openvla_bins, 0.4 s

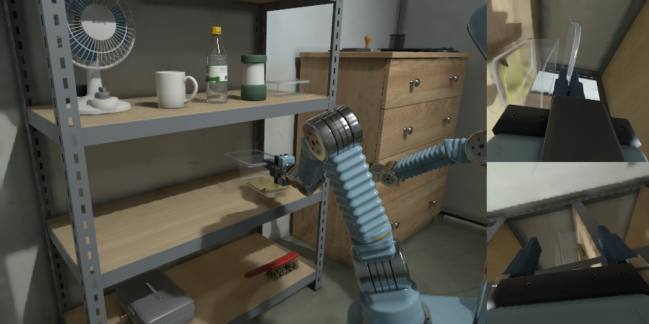R 355 25 1396, -75 -7 66, 9 97 21, 94. L 86 4 1234, -49 -23 84, -1 -96 -27, 6. Camera 942, 0 -96 -29

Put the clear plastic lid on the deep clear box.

128 128 128 128 128 128 255 163 125 150 125 129 125 0
